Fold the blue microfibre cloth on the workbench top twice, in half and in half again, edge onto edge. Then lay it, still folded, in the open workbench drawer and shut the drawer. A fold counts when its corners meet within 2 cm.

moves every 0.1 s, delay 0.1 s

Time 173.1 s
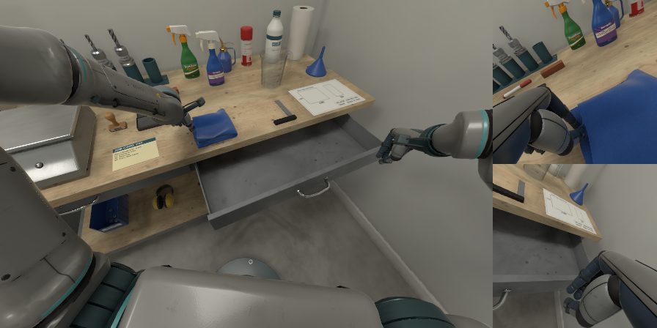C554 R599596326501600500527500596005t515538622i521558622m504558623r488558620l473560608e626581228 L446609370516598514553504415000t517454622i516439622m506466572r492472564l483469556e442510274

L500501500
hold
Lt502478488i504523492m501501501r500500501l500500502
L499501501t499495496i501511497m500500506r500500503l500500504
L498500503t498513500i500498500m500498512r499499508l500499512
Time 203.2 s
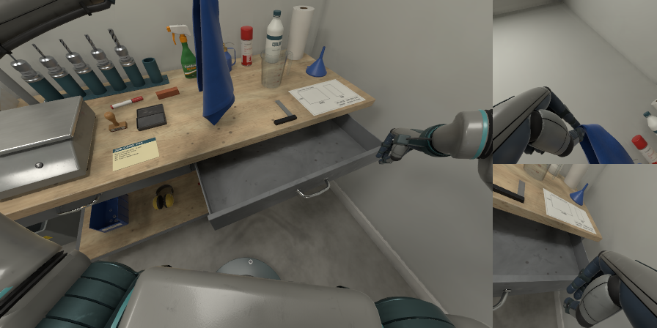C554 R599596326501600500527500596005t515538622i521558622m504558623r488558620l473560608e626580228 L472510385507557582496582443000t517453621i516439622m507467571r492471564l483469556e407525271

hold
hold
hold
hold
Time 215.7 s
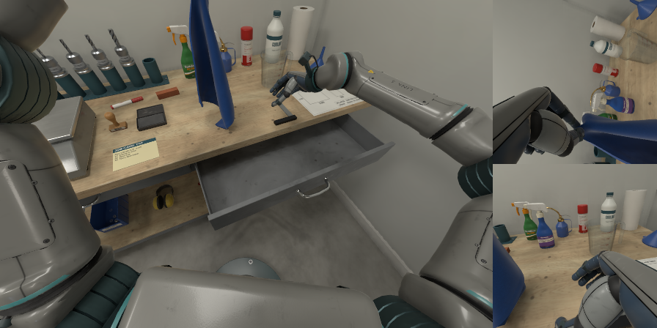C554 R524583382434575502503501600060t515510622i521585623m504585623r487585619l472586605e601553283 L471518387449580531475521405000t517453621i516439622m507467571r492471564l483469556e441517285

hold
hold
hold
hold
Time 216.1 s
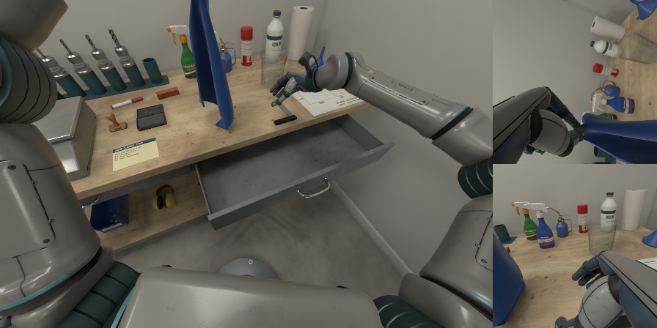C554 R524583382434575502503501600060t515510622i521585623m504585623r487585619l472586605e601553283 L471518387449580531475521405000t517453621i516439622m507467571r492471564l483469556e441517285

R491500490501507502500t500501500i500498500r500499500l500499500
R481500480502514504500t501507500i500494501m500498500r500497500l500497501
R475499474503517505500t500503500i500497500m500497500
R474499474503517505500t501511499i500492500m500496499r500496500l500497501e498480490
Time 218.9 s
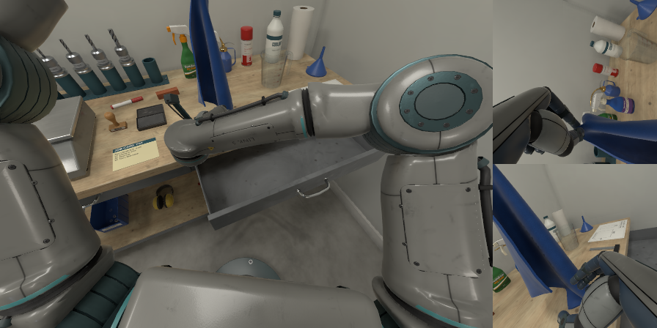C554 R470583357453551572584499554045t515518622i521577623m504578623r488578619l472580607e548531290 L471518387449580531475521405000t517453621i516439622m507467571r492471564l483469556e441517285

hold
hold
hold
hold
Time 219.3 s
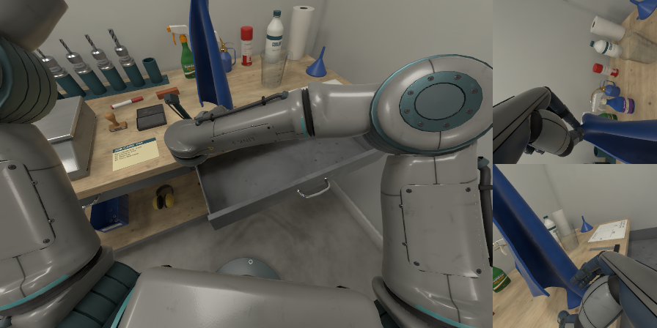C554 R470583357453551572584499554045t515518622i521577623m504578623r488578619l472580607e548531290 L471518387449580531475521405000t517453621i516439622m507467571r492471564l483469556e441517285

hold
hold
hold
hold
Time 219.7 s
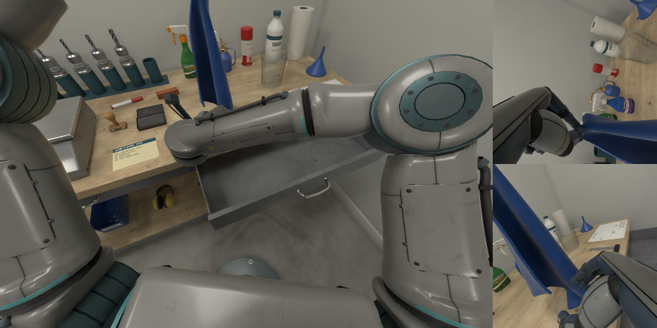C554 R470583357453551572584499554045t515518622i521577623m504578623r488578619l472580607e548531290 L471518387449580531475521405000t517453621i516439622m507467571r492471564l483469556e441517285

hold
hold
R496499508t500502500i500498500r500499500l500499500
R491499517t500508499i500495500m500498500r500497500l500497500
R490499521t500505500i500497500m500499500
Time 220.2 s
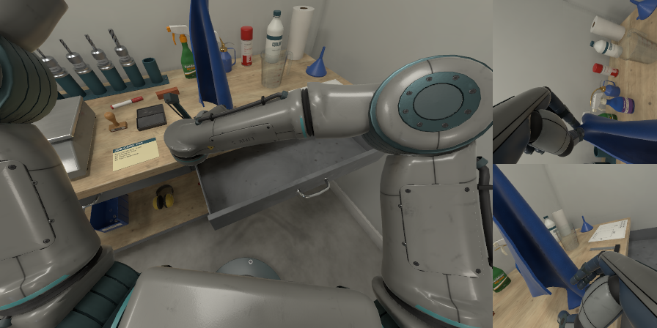C554 R470583359453551572584499554044t515518622i521577623m504578623r488578619l472580607e548531290 L471518387449580531475521405000t517453621i516439622m507467571r492471564l483469556e441517285

R490499521t501514497i500492499m500495499r500497500l500497501
R490499520t500502500i500498500m500499500
R490498519t500497501i500501500m500497500r500498500 L500500499
R491498517
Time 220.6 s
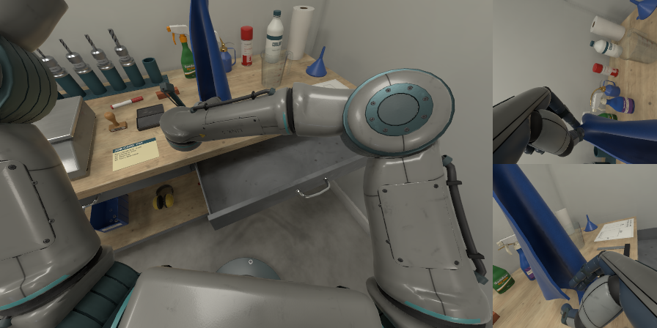C554 R465582368454551572584499554028t516529620i521570623m504574622r488575619l472576607e543536292 L471518387449580531475521405000t517453621i516439622m507467571r492471564l483469556e441517284

R493498514
R496499507
hold
R500500500
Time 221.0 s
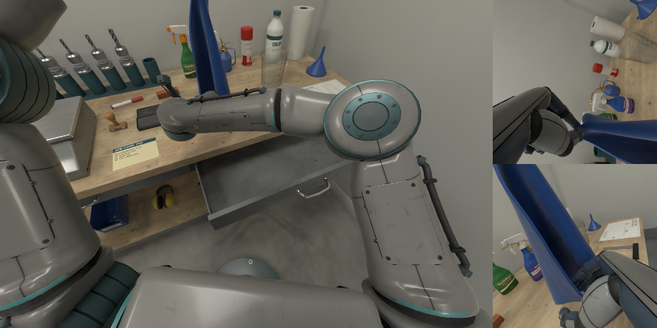C554 R462582373454551572584499554036t515522622i521573623m504573623r488573619l472576608e539539293 L471518387449580531475521405000t517453621i516439622m507467571r492471564l483469556e441517284

Rt500505500i500495500m500496500r500495500l500495500
hold
Ri500495500m500496500r500495500l500495500
Rt500504500i500495500m500496500r500495500l500494500
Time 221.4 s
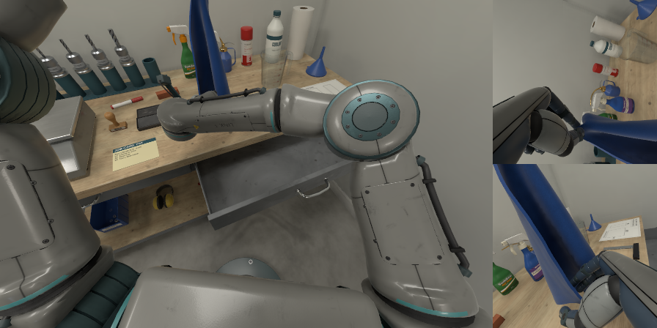C554 R462582374453551572584499554029t515526622i521569623m504570623r488569619l472571608e539539293 L471518387449580531475521405000t517453621i516439622m507467571r492471564l483469556e441517284

Rt500504500i500495500m500496500r500495500l500494500
Rt500504500i500495500m500496500r500495500l500494500
Rt500504500i500494499m500496500r500495500l500495500
Rt499505500i500494499m500496500r500495500l500496500
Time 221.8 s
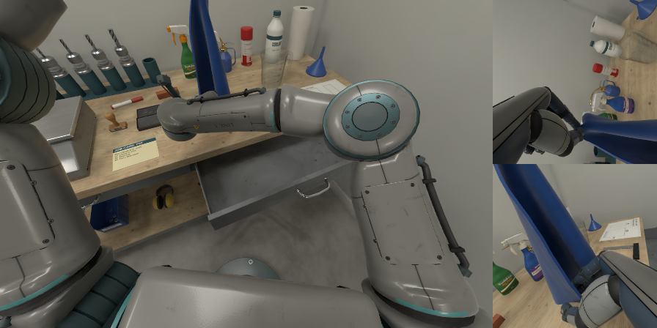C554 R462582374453551572584499554021t516529622i521564623m504566623r488564619l472565608e539539293 L471518387449580531475521405000t517453621i516439622m507467571r492471564l483469556e441517284

Rt499505500m500496500r500495500l501496500
Rt500505500m500496500r500495500l501496500
Rt500504500i500497499m500496500r500495500l500496500
Rt500505500i500496499m500496500r500495500l500495500
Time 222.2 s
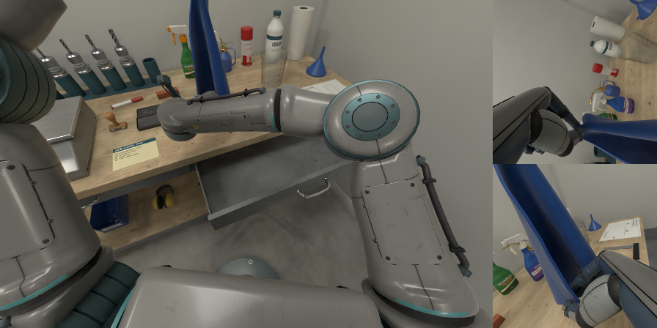C554 R462582374453551572584499554010t515535622i521559622m504561623r488558619l473560608e539539293 L471518387449580531475521405000t517453621i516439622m507467571r492471564l483469556e441517284

Rt500505500m500496500r500495500l500495499
Rt500505500i500503501m500496500r500495500l500495499
Rt500505500i500498500m500496501r500495500l500496499
Rt500506499m500495500r500495500l500499500
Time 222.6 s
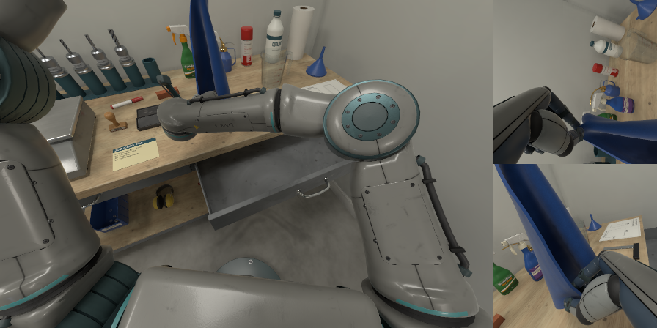C554 R462582374453551572584499554002t515540623i521557622m504556623r488551620l472554607e539539293 L471518387449580531475521405000t517453621i516439622m507467571r492471564l483469556e441517284

Rt500506499m500495500r500497500l500501500
Rt500504499i500496499m500493499l500497500
Rt500503499m500493499
Ri500496499
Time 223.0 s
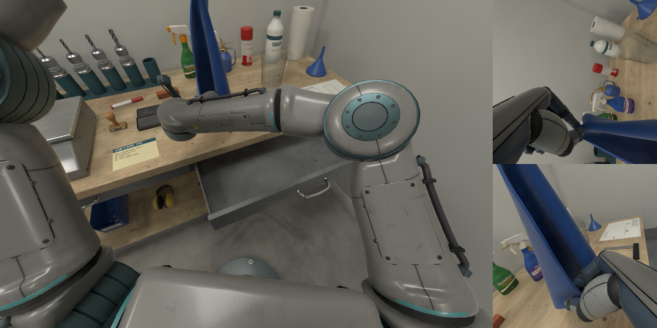C554 R462582374453551572584499554000t515540624i521556621m504554624r488548620l472553607e539539293 L471518387449580531475521405000t517453621i516439622m507467571r492471564l483469556e441517284

Ri500496499
Ri500496499
Ri500496499
Rt501512495i500497499m501494497
Rt503526488i499490496m501490495
Rt506538479i499483493m501486493
Rt506540475i498481491m501485492
hold
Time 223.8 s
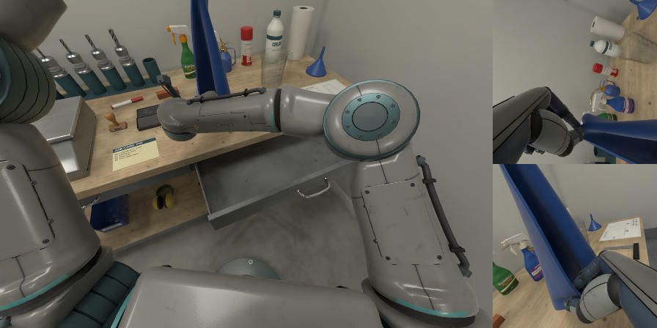C554 R462582374453551572584499554000t514539623i520553621m504551624r488548620l472550606e539539293 L471518387449580531475521405000t517453621i516439622m507467571r492471564l483469556e441517284

hold
Rt506539476i498482492m500485492
hold
hold
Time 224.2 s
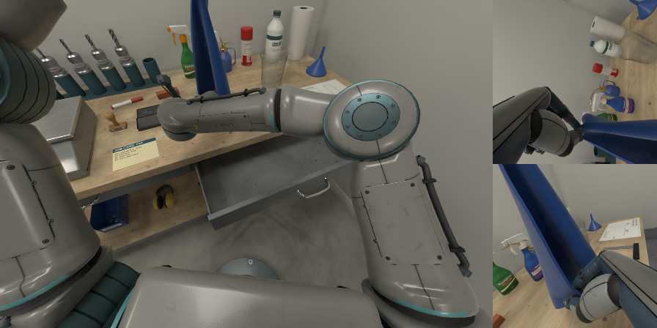C554 R462582374453551572584499554000t516540623i522553620m505551624r488548620l472550606e539539293 L471518387449580531475521405000t517453621i516439622m507467571r492471564l483469556e441517284

Rt506539476i497481491
hold
Rt506539476
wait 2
R511494493500497496500 L495500499502499498500
R522487487501494491500 L490500498503498496500
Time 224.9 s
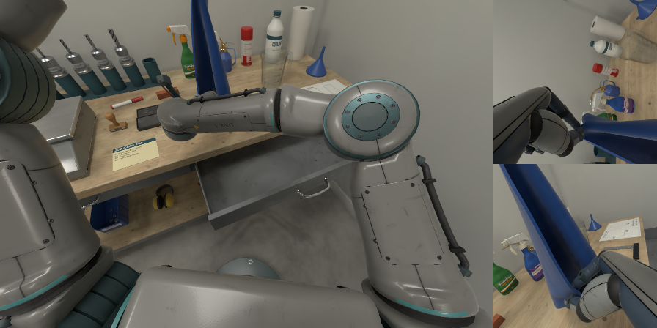C554 R464581372453552572583497556000t515541623i522553620m503551624r488548620l472550606e541537293 L470518387450580532476522406000t517453621i516439622m507467571r492471564l483469556e440517284

R529482483502493488500e533478490 L487499496504497496500
R530483483502492487500 L487499495505497496500
R532482487502492486500 L486501496505497495500
R532482491502492485500 L485501495505497494500
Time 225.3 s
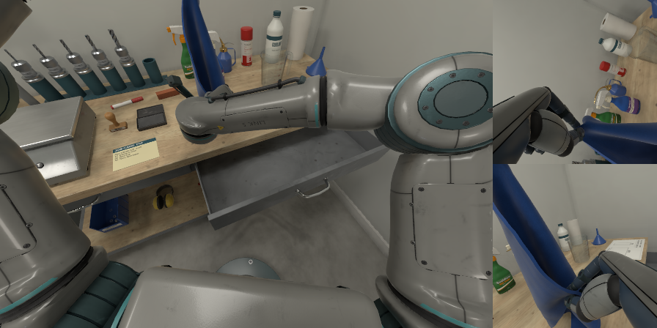C554 R475575367455557569575483564000t515541623i522553620m503551624r488548620l472550606e552530289 L465518386453581535481529406000t517453621i516439622m507467571r492471564l483469556e434516281

R531483496502491484500 L485502493505496494500
R529484502502491484500 L486503492506496494500
R527484507502491485500 L487504491506496494500e480502489
R526485511502491485500 L488505490505497494500
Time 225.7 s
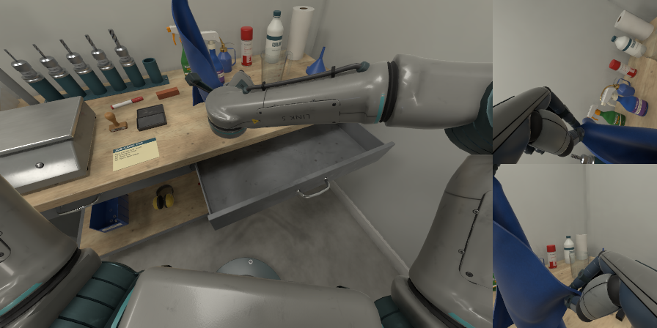C554 R488568366461565565560464572000t515542623i522553621m503551624r488548620l472550606e566524283 L459520383458582540489539408000t517453621i516439622m507467571r492471564l483469556e426516276

R525483514502491484500 L489506489505497494500
R524481516503491484500 L491506487506496494500e480505489
R522477517503491485500 L492506484506495494500e478509493
R520475518502491485500 L493507482507495493500e477511494
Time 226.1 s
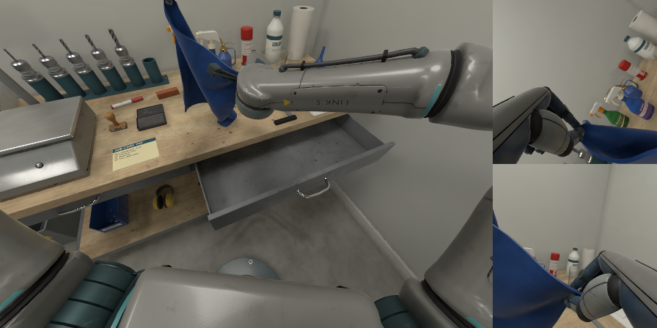C554 R500559373469571563537448577000t516542623i522553621m503551624r488548620l472550606e578523277 L455522377464581546499549413000t517453621i516439622m507467571r492471564l483469556e415518270

R517473518502491484500 L495508481507495492500e478512493
R515472518503491484500 L497508481507495492500e480512495
R514470516503491485500 L498508480508495493500e482513496
R512470514502491485500 L500509480508495493500e484513497
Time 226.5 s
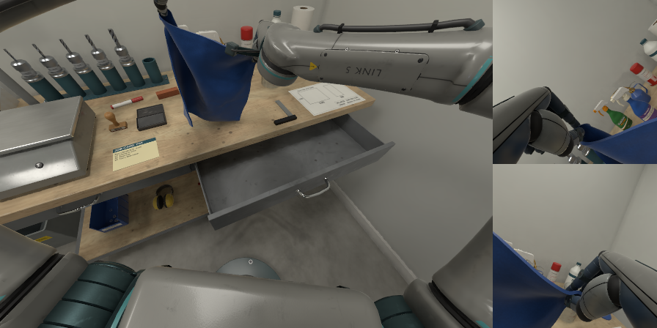C554 R507547381478575562513439578000t516542623i522553621m503551624r488548620l472550606e581522274 L453526369469579553511558420000t517453621i516439622m507467571r492471564l483469556e405524267

R510468511502491485500 L502509480508494492500e487511498
R509466508503491486500 L503509479508494491500t504467479e489510499
R507471504502492488500 L504508482507495492500e492508500
R505477503502494490500 L503506486505496494500e495505500
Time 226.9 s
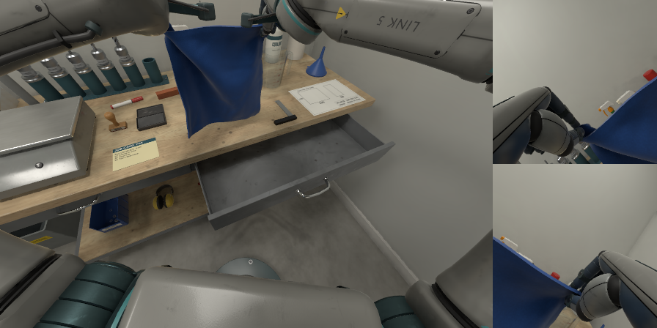C554 R511535384485577562492436577000t516542623i522553621m503550624r488548620l472550606e581521273 L455529361474576560523565428000t517453621i516439622m507467571r492471564l483469556e401528266

R502487502 L502504493503498497500i507534484
R501496501501499498500
R500500500
L500500500
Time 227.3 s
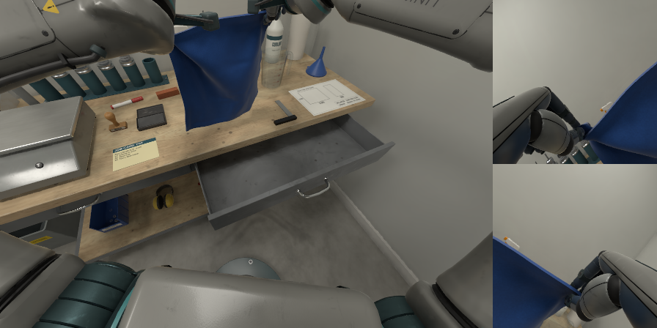C554 R512530385488577563484436575000t516543622i522553621m503550624r488548620l472550606e581520272 L455530358476574563527567431000t517453621i516439622m507467571r492471564l483469556e400529266

hold
hold
hold
hold
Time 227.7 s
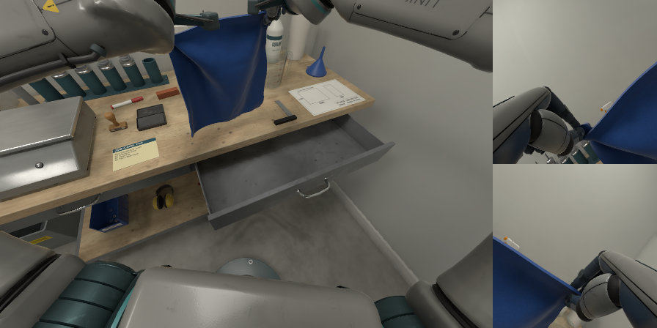C554 R512530385488577563484436575000t516543622i522553621m503550624r488548620l472550606e581520272 L455530358475574562527567431000t517453621i516439622m507467571r492471564l483469556e400529266

hold
hold
hold
hold
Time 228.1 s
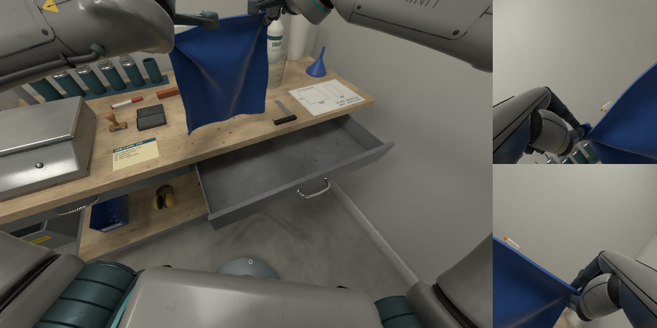C554 R512530385488577563484436575000t516543623i522553621m503550624r488548620l472550606e581520272 L455530358475574562527567431000t517453621i516439622m507467571r492471564l483469556e400529266

hold
hold
hold
hold
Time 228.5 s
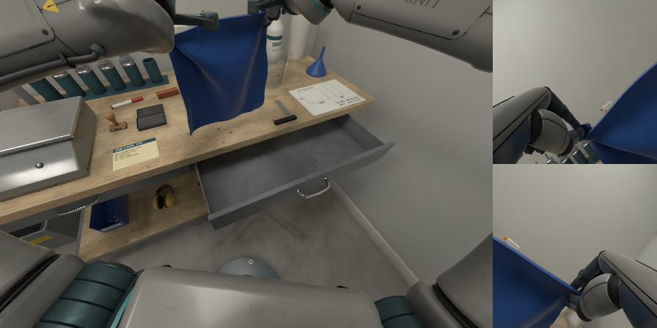C554 R512530385488577563484436575000t516543622i522553621m503550624r488548620l472550606e581520272 L455530358475574562527567431000t517453621i516439622m507467571r492471564l483469556e400529266

hold
hold
hold
hold
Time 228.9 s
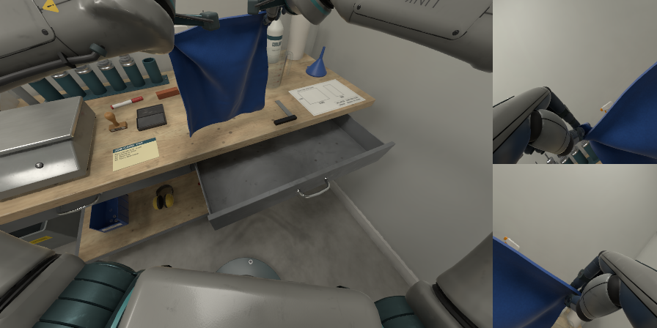C554 R512530385488577563484436575000t516543622i522553621m503550624r488548620l472550606e581520272 L455530358475574562527567431000t517453621i516439622m507467571r492471564l483469556e400529266

hold
hold
hold
hold
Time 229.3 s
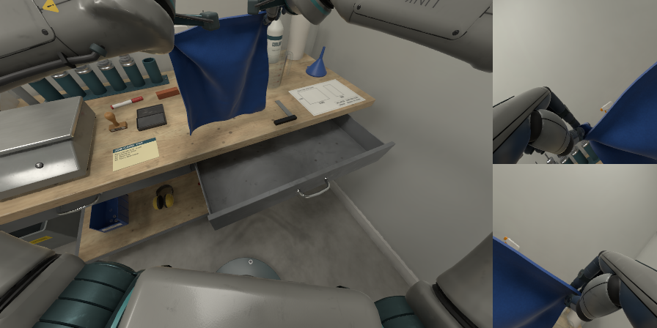C554 R512530385488577563484436575000t516543622i522553621m503550624r488548620l472550606e581520272 L455530358475574562527567431000t517453621i516439622m507467571r492471564l483469556e400529266

hold
hold
hold
hold
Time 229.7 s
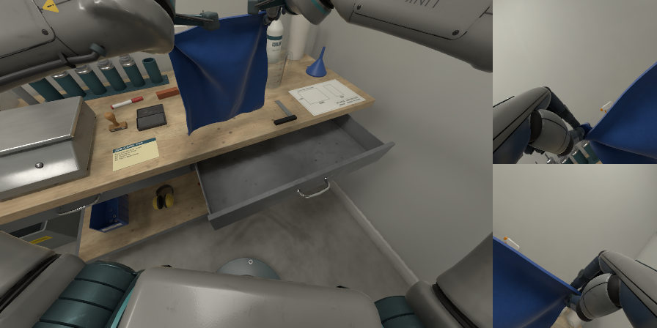C554 R512530385488577563484436575000t516543623i522553621m503550624r488548620l472550606e581520272 L455530358475574562527567431000t517453621i516439622m507467571r492471564l483469556e400529266

hold
hold
hold
hold
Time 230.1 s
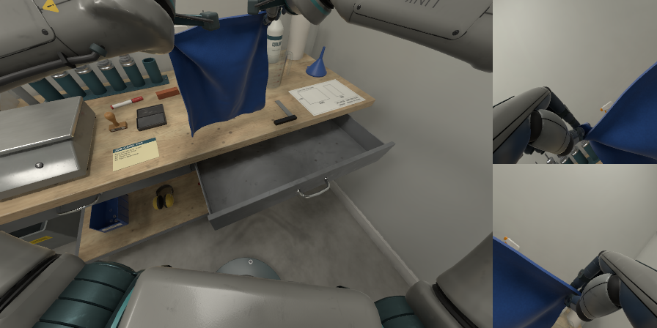C554 R512530385488577563484436575000t516543622i522553621m503550624r488548620l472550606e581520272 L455530358475574562527567431000t517453621i516439622m507467571r492471564l483469556e400529266

hold
hold
hold
hold
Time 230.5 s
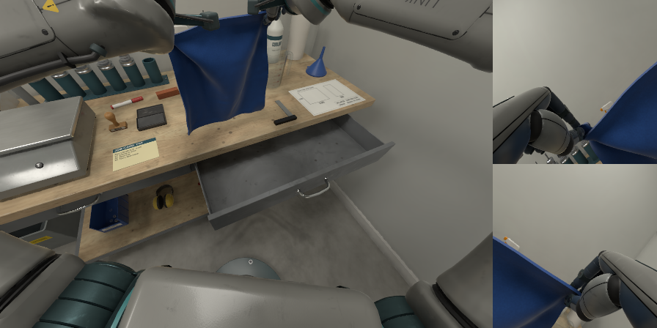C554 R512530385488577563484436575000t516543622i522553621m503550624r488548620l472550606e581520272 L455530358475574562527567431000t517453621i516439622m507467571r492471564l483469556e400529266

hold
hold
hold
hold
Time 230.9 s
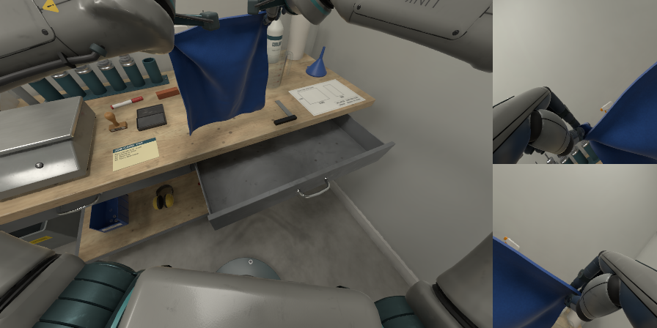C554 R512530385488577563484436575000t516543622i522553621m503550624r488548620l472550606e581520272 L455530358475574562527567431000t517453621i516439622m507467571r492471564l483469556e400529266

hold
hold
hold
hold
hold
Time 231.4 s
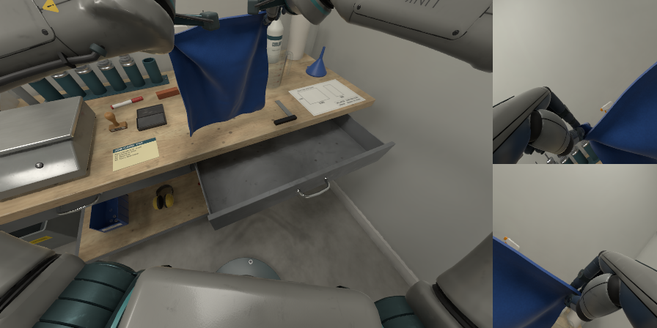C554 R512530385488577563484436575000t516543622i522553621m503550624r488548620l472550606e581520272 L455530358475574562527567431000t517453621i516439622m507467571r492471564l483469556e400529266

hold
hold
R501503495 L500501495
R501506491 L501503491e496505501
R502507488 L501504489e495507502
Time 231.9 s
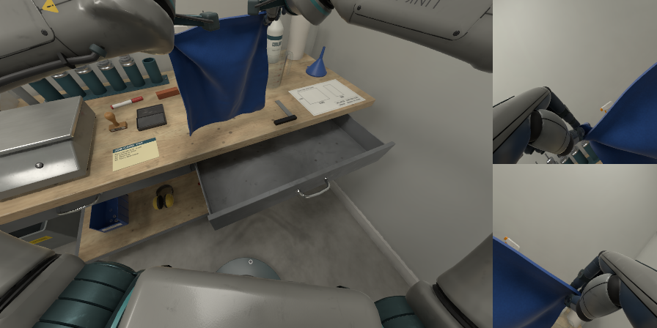C554 R512531383488577563484436575000t516543622i522553621m503550624r488548620l472550606e582520271 L456531357475574562527567431000t517453621i516439622m507467571r492471564l483469556e399530266

R502508488499500500500 L501505489e496506501
R502508488 L500504489e496505500
R502508488 L501504489e496505501
R502508488 L501504489e497505501
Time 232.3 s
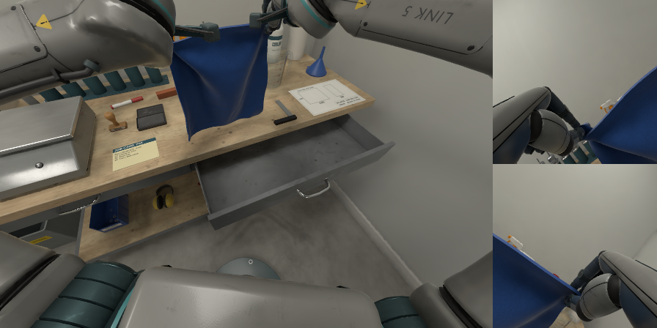C554 R513534379488577562485436576000t516543622i522553621m503550624r488548620l472550606e585520268 L456532353476574563527567431000t517453621i516439622m507467571r492471564l483469556e397532266

R502508488 L500504489499499500500e497504500
R501507489 L500503490e497504500
R501506491 L501503491e497504501
R501504495 L500502494
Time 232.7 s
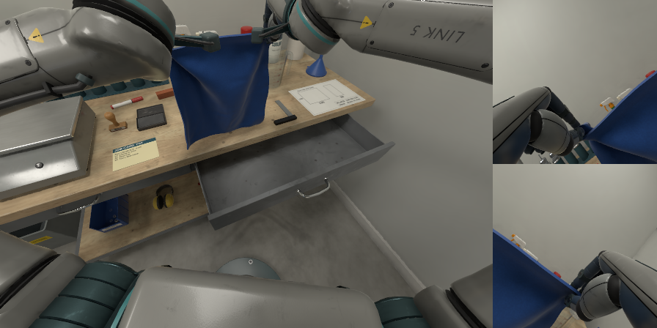C554 R514537374488577563484436575000t516543622i522553621m503550624r488548620l472550606e588520266 L456534348475574562528567431000t517453621i516439622m507467571r492471564l483469556e396534266

L500501498
hold
R500500500
hold
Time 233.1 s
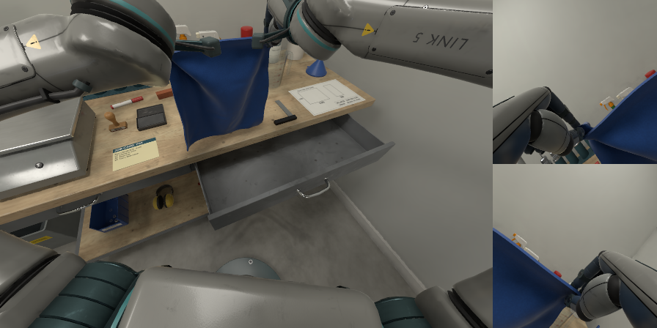C554 R514538373488577562485436576000t516543622i522553621m503550624r488548620l472550606e588520265 L457535347475575562528567431000t517453621i516439622m507467571r492471564l483469556e395535266

hold
hold
hold
hold
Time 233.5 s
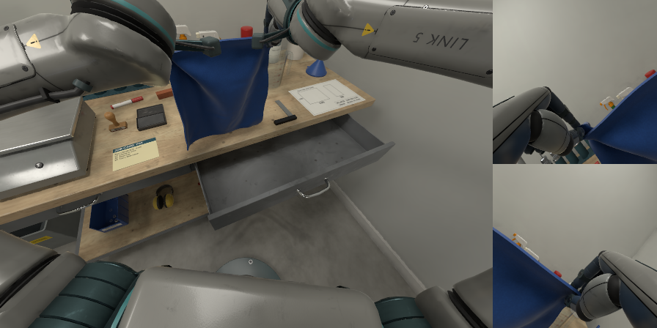C554 R514538372488577562484437576000t516543622i522553621m503550624r488548620l472550606e588520265 L457535347475575562528567431000t517453621i516439622m507467571r492471564l483469556e395535267

hold
hold
hold
hold
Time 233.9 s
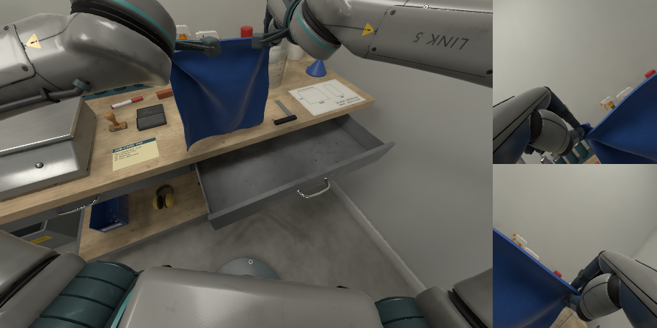C554 R514538372488577562484436576000t516543623i522553621m503550624r488548620l472550606e588520265 L457535347475575562528567431000t517453621i516439622m507467571r492471564l483469556e395535266

hold
hold
hold
hold
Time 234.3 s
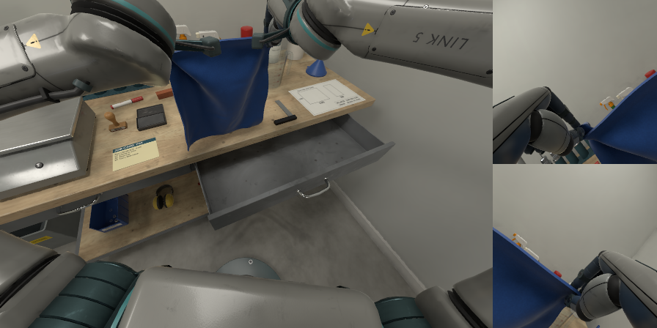C554 R514538372488577562484437576000t516543622i522553621m503550624r488548620l472550606e588520265 L457535347475575562528567431000t517453621i516439622m507467571r492471564l483469556e395535266

hold
hold
R496507509t506541472i497478489m503485491 L496507509t505464475i508538481
R492515519t507543470i497477488m503484491 L491515518t505462472i508540478
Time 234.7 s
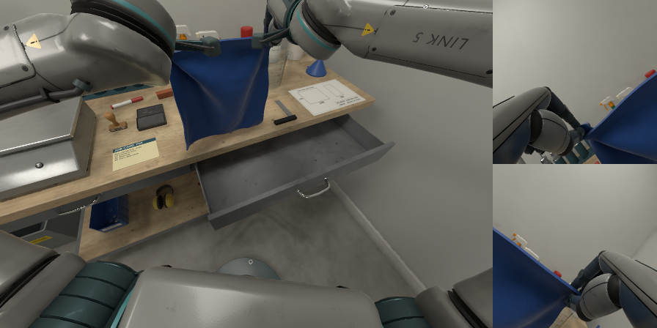C554 R514538373488577562485436576000t516543622i522553621m503550624r488548620l472550606e588520265 L456535347475575562528567431000t517453621i516439622m507467571r492471564l483469556e395535267

R488522527t507543469i497476488 L487521526i509541478
R487523529 L487524528
R487523527 L487524526
R488523525 L488524525
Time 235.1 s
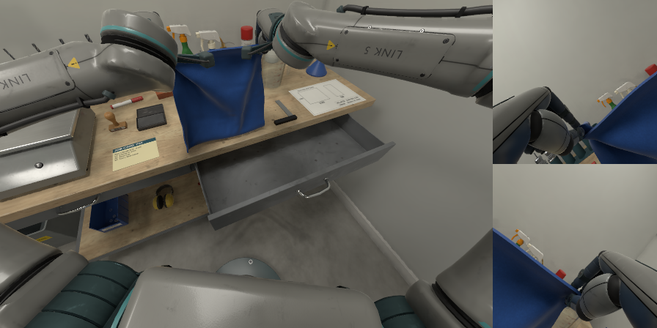C554 R509548384488578562484437576000t516543622i522554621m503550624r488548620l472550606e583522273 L451544357475575561528566430000t517453621i516439622m507467571r492471564l483469556e394539269

R488524525 L488524525t506461471
R488525526 L488525525
R489525526 L488526525
R489525525 L488526525
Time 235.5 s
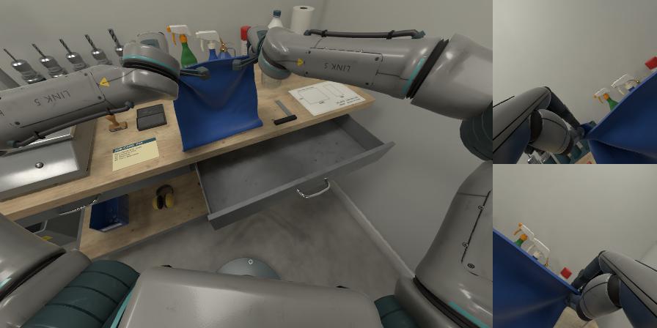C554 R503558395488578562484437576000t516543622i522554621m503550624r488548620l472550606e575527283 L446555368475575561528566431000t517453621i516439622m507467571r492471564l483469556e392544272

R489525524502500500500 L489525524499500499500e499512508
R489525524 L489525525498500498500
R489526525503500501500e486527520 L488526525496501498500
R489526525504500501500 L488527525495501498500
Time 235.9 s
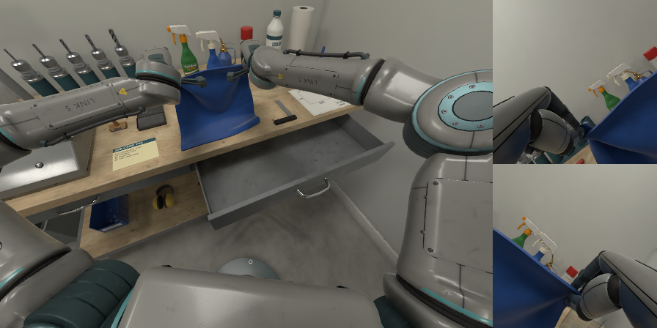C554 R498569406488576563484436575000t516543622i522554621m503550624r488548620l472550606e567535292 L441566379476577559529564429000t517453621i516439622m507467571r492471564l483469556e392549275

R489527524504500501500 L489526525494500497500
R489526523504500501500 L490526524494500497500
R490526523504500501500 L490527524494500497500
R490526522503500501500 L490527523493500497500
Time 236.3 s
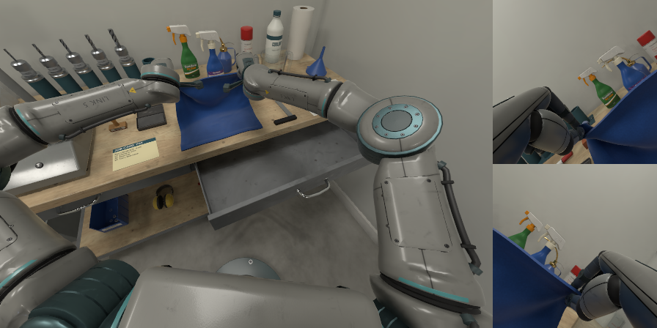C554 R493580416487573567485432571000t516543622i522554621m503550624r488548620l472550606e559548299 L436578389479583552531556423000t517452621i516439622m507467571r492471564l483469556e394550279

R491528520503500501500 L490529521492500497500
R492528518 L491531519491500497500
R494528513 L494533514493500497500i509542477
R496528508501500500500 L496534509495500498500
